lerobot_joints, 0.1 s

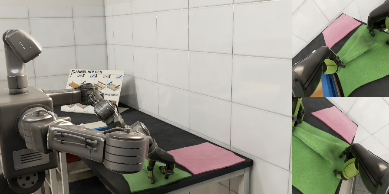R joints 94 70 -106 131 -131 60 -108, 426 -236 16, -1 7 -100, 100 5 0, 28, tips 15 17 124, 15 75 125, 6 43 75, -10 40 66, -21 39 60. L joints 87 12 -92 114 50 -89 97, 412 -64 44, -3 -7 -100, -99 11 2, 0, tips 12 -55 120, 22 -43 123, 6 -71 124, -10 -43 56, -22 -42 51. Torso joints 305. Base. Camera -138 -1168 549, 47 85 -21, 87 -49 -3
{"right_j1.pos": 94.1, "right_j2.pos": 70.2, "right_j3.pos": -106.3, "right_j4.pos": 130.7, "right_j5.pos": -130.8, "right_j6.pos": 59.8, "right_j7.pos": -108.3, "right_grip.pos": 29, "right_thumb_x.pos": 14.7, "right_thumb_y.pos": 16.8, "right_thumb_z.pos": 124.1, "right_index_x.pos": 15.1, "right_index_y.pos": 75.2, "right_index_z.pos": 125.1, "right_middle_x.pos": 6.3, "right_middle_y.pos": 43.3, "right_middle_z.pos": 74.6, "right_ring_x.pos": -9.8, "right_ring_y.pos": 40.1, "right_ring_z.pos": 66.0, "right_little_x.pos": -21.4, "right_little_y.pos": 38.9, "right_little_z.pos": 60.0, "left_j1.pos": 86.8, "left_j2.pos": 12.5, "left_j3.pos": -91.5, "left_j4.pos": 114.0, "left_j5.pos": 50.1, "left_j6.pos": -89.1, "left_j7.pos": 97.0, "left_grip.pos": 0, "left_thumb_x.pos": 11.9, "left_thumb_y.pos": -55.4, "left_thumb_z.pos": 120.2, "left_index_x.pos": 22.5, "left_index_y.pos": -42.7, "left_index_z.pos": 123.0, "left_middle_x.pos": 5.9, "left_middle_y.pos": -70.6, "left_middle_z.pos": 123.6, "left_ring_x.pos": -9.9, "left_ring_y.pos": -42.9, "left_ring_z.pos": 55.8, "left_little_x.pos": -21.9, "left_little_y.pos": -41.9, "left_little_z.pos": 50.6, "t1.pos": 304.8, "forward.pos": 0.0, "left.pos": 0.0, "turn_left.pos": 0.0}

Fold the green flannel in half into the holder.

{"right_j1.pos": 93.8, "right_j2.pos": 70.0, "right_j3.pos": -106.5, "right_j4.pos": 130.5, "right_j5.pos": -130.7, "right_j6.pos": 59.7, "right_j7.pos": -108.3, "right_grip.pos": 10, "right_thumb_x.pos": 14.8, "right_thumb_y.pos": 23.0, "right_thumb_z.pos": 124.2, "right_index_x.pos": 15.0, "right_index_y.pos": 69.7, "right_index_z.pos": 125.3, "right_middle_x.pos": 6.1, "right_middle_y.pos": 43.4, "right_middle_z.pos": 74.9, "right_ring_x.pos": -9.8, "right_ring_y.pos": 40.1, "right_ring_z.pos": 66.0, "right_little_x.pos": -21.2, "right_little_y.pos": 38.9, "right_little_z.pos": 60.2, "left_j1.pos": 86.8, "left_j2.pos": 12.5, "left_j3.pos": -91.5, "left_j4.pos": 113.9, "left_j5.pos": 50.1, "left_j6.pos": -89.1, "left_j7.pos": 96.9, "left_grip.pos": 0, "left_thumb_x.pos": 19.4, "left_thumb_y.pos": -79.4, "left_thumb_z.pos": 105.6, "left_index_x.pos": 17.1, "left_index_y.pos": -29.5, "left_index_z.pos": 116.0, "left_middle_x.pos": 5.5, "left_middle_y.pos": -57.7, "left_middle_z.pos": 119.4, "left_ring_x.pos": -10.0, "left_ring_y.pos": -43.1, "left_ring_z.pos": 55.7, "left_little_x.pos": -21.5, "left_little_y.pos": -41.9, "left_little_z.pos": 50.5, "t1.pos": 304.7, "forward.pos": 0.0, "left.pos": 0.0, "turn_left.pos": 0.0}
